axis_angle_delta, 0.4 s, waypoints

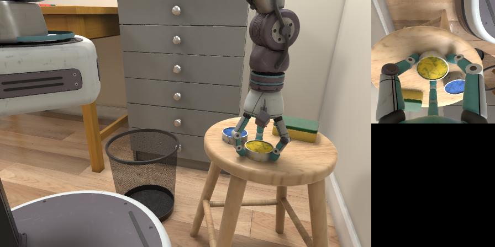R 424 -116 464, 0 0 -100, -27 96 0, 56, tips 0 -35 124, 30 17 123, -31 18 123. Camera 75 -459 719, 43 81 -39, 88 -47 0

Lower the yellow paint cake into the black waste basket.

position: 0.0 0.0 0.0; rotation: -0.81 0.53 0.27 0.1; gripper: 3.6; thumb: 0.0 2.3 -0.8; index: -2.6 -1.5 -1.1; middle: 2.8 -1.6 -1.2
